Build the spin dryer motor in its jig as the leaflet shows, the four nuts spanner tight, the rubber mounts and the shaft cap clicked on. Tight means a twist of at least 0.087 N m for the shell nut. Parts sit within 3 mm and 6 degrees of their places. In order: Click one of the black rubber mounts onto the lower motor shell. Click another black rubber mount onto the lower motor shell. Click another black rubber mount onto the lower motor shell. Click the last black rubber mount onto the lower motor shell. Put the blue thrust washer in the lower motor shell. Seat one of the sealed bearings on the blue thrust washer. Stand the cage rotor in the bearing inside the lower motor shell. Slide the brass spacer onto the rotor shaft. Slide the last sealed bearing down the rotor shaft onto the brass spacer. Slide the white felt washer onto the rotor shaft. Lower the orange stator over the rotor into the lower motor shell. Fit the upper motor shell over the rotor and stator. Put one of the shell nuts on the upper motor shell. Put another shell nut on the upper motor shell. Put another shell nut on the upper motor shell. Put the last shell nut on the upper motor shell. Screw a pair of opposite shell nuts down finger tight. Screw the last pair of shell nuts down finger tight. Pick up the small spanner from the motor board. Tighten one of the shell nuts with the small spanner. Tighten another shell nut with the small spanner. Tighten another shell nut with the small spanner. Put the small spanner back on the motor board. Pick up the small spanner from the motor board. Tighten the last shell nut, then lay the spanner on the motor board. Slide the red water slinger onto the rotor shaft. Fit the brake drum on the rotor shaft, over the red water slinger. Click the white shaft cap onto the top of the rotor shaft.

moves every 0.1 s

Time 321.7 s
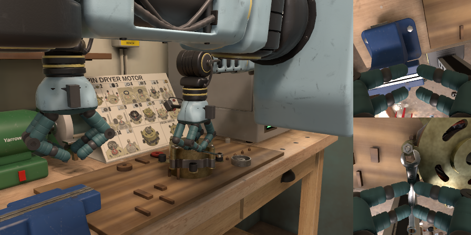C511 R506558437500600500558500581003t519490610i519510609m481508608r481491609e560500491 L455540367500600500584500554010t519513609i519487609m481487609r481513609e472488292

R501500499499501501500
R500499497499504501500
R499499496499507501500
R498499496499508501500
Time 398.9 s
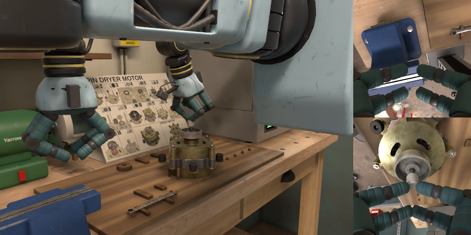C511 R509542461529593521440500580006t519490609i519512610m481506607r481494607e557476490 L455540367500600500584500554010t519513609i519487609m481487609r481513609e473488292

R502505500
R502506500
R502506500
R501506500
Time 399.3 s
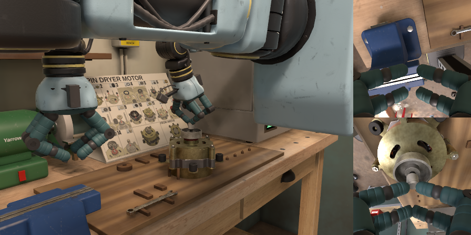C511 R509544461529593521440500580006t519490609i519512610m481506607r481494607e557477490 L455540367500600500584500554010t519513609i519487609m481487609r481513609e473488292

R501505500
R501505500
R502505500
R502506500
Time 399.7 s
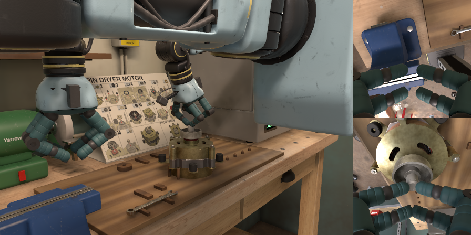C511 R509545461529593522440500580006t519489609i519512609m481506607r481494607e557478490 L455540367500600500584500554010t519513609i519487609m481487609r481513609e473488292

hold
R502505501
hold
hold
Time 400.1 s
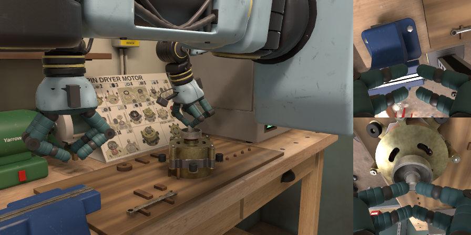C511 R509546461528594521440500580006t519489608i519512608m481506607r481494607e557478490 L455540367500600500584500554010t519513609i519487609m481487609r481513609e472488292

hold
R502503500t500503499i500495497m500498498r500502498
R502502500t500501500i500499500m500501500r500501500
R502497500t500498500i500502500m500502500r500498500
R505491501500500500500t500495500i500504500m500504500r500496500
R512482502498500503500t500493500i500507500m500508500r500491500
R522474503495500507500t500496501i500504501m500508501r500491501
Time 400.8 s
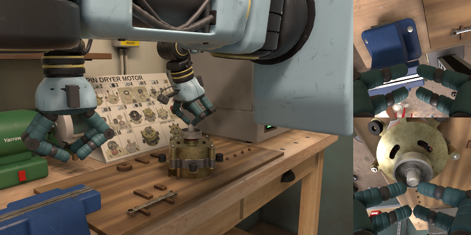C511 R510544462527594521440500580014t519485608i519515608m481510608r481490608e559477491 L454540367500600500584500554010t519513609i519487609m481487609r481513609e472488292

R534472504492500511500
R543474506490500513500r500496501
R546477507489500514500m500502501
R544480507489500514500
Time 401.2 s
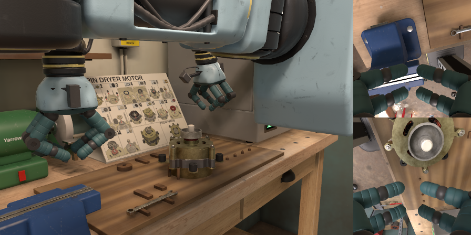C511 R522535463513599511440499580018t519483609i519517609m481516609r481484609e579475499 L455540367500600501584500554010t519513609i519487609m481487609r481513609e473488292

R537483505490500512500
R529487503492500509500
R517492502
hold
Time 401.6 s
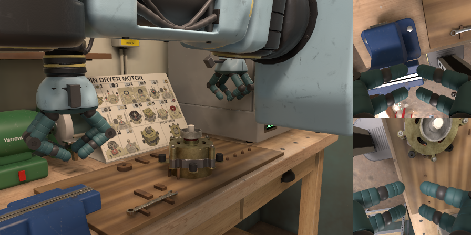C511 R533530465500600501440499580018t519483609i519517609m481517609r481483609e599477501 L455540367500600500584500554010t519513609i519487609m481487609r481513609e472488292

R503499500
hold
hold
hold
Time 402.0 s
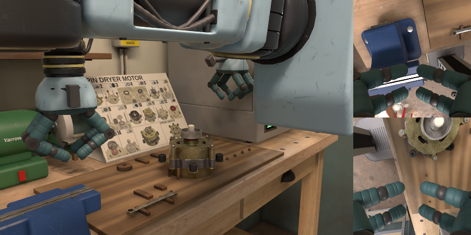C511 R533530465501600500440500580018t519483609i519517609m481517609r481483609e600477501 L455540367500600500584500554010t519513609i519487609m481487609r481513609e472488292

hold
hold
hold
hold
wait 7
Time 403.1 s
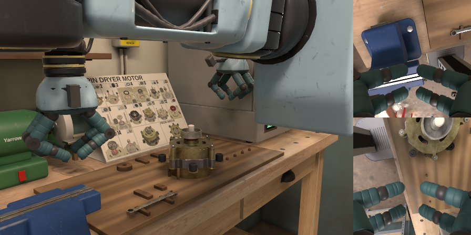C511 R533530465501600500440500580018t519483609i519517609m481517609r481483609e600477501 L455540367500600500584500554010t519513609i519487609m481487609r481513609e472488292

hold
hold
hold
hold
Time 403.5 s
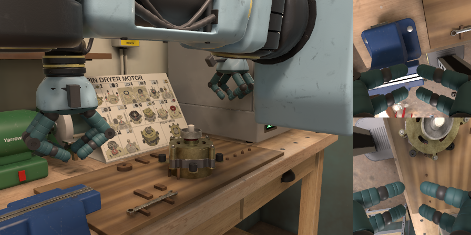C511 R533530465501600500440500580018t519483609i519517609m481517609r481483609e600477501 L455540367500600500584500554010t519513609i519487609m481487609r481513609e472488292

done
